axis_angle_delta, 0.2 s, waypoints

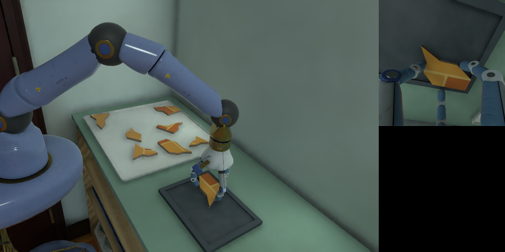R 534 -299 33, 1 1 -100, 26 96 2, 78, tips 0 -45 146, 42 25 147, -41 22 147. Base. Camera 83 -787 616, 50 71 -50, 84 -54 8

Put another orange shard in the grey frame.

position: 0.0 0.0 0.0; gripper: 7.4; thumb: 0.0 0.2 0.1; index: -0.1 -0.1 0.0; middle: 0.1 0.0 0.0
base: 0.0 0.0 0.0
